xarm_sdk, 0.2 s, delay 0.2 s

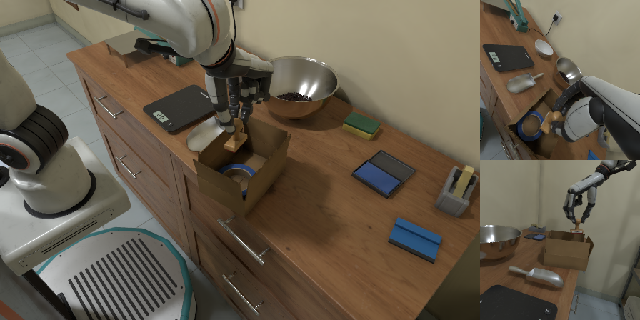R 410 -268 224, 0 -11 -99, 91 42 -5, 20, tips 22 45 176, 34 86 178, 9 87 177, -14 61 79, -31 60 72. Camera 35 -706 681, 47 53 -71, 75 -67 0
arm.set_servo_cartesian([409.5, -268.4, 223.9, -177.3, 5.9, 114.9])
arm.set_gripper_position(126)
arm.move_thumb(21.7, 44.9, 176.5)
arm.move_index(34.2, 86.4, 177.7)
arm.move_middle(8.8, 86.5, 177.5)
arm.move_ring(-14.2, 60.7, 79.4)
arm.move_little(-31.0, 59.6, 72.0)

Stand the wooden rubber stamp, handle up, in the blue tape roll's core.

arm.set_servo_cartesian([409.7, -268.8, 215.8, -181.1, 3.8, 126.7])
arm.set_gripper_position(35)
arm.move_thumb(22.7, 59.4, 172.5)
arm.move_index(32.7, 78.8, 175.3)
arm.move_middle(8.8, 79.8, 174.8)
arm.move_ring(-14.6, 60.8, 79.4)
arm.move_little(-30.2, 59.2, 72.4)
